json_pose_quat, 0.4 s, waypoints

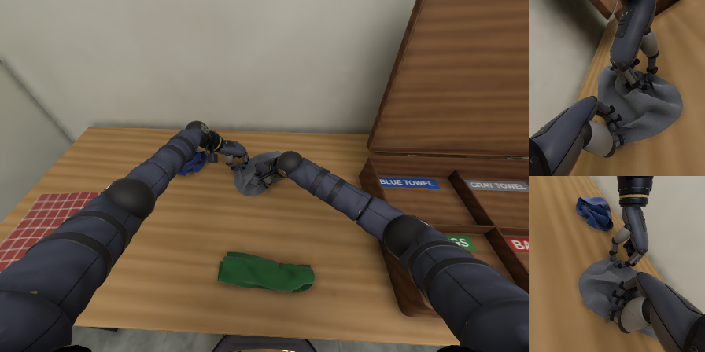R 609 1 14, 2 1 -100, 84 53 3, 4, tips 16 39 122, 23 57 124, 6 58 123, -10 41 57, -21 41 52. L 686 101 14, 1 -2 -100, -38 92 -2, 4, tips 16 -38 122, 23 -57 124, 6 -57 124, -10 -41 57, -21 -40 52. Base. Head 0 50. Camera 127 0 631, 64 0 -77, 0 -100 0
{"right": {"position": [0.609, 0.001, 0.014], "rotation": [0.009, 0.482, 0.876, 0.010], "gripper": 0.004, "thumb": [0.016, 0.039, 0.122], "index": [0.023, 0.057, 0.124], "middle": [0.006, 0.058, 0.123], "ring": [-0.010, 0.041, 0.057], "little": [-0.021, 0.041, 0.052]}, "left": {"position": [0.686, 0.101, 0.014], "rotation": [0.002, -0.194, 0.981, -0.012], "gripper": 0.004, "thumb": [0.016, -0.038, 0.122], "index": [0.023, -0.057, 0.124], "middle": [0.006, -0.057, 0.124], "ring": [-0.010, -0.041, 0.057], "little": [-0.021, -0.040, 0.052]}, "base": [0.000, 0.000, 0.000], "head": [0.000, 0.872]}

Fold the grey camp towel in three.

{"right": {"position": [0.611, 0.002, 0.013], "rotation": [0.008, 0.483, 0.876, 0.010], "gripper": 0.000, "thumb": [0.016, 0.044, 0.121], "index": [0.022, 0.053, 0.124], "middle": [0.005, 0.054, 0.122], "ring": [-0.011, 0.043, 0.056], "little": [-0.021, 0.041, 0.051]}, "left": {"position": [0.687, 0.099, 0.014], "gripper": 0.000, "thumb": [0.016, -0.044, 0.120], "index": [0.022, -0.052, 0.123], "middle": [0.006, -0.053, 0.123], "ring": [-0.010, -0.043, 0.056], "little": [-0.022, -0.042, 0.051]}, "head": [0.000, 0.875]}
